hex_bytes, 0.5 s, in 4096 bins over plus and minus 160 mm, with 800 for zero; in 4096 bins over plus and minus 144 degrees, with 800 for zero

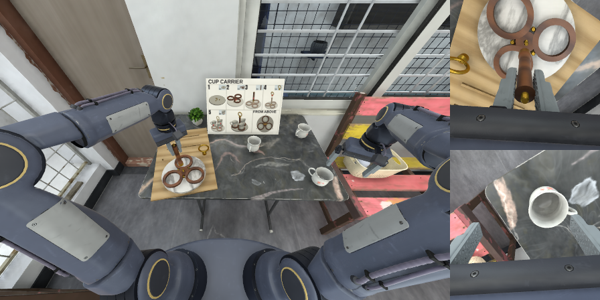R 454 460 322, 0 100 0, -91 0 41, 110. L -195 446 396, 0 100 0, -82 0 -58, 20. Base. Head 0 48. Camera 896, 0 75 67, 100 0 0

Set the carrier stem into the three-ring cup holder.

80080080080080080000086A800875800800800FF4800800800800800
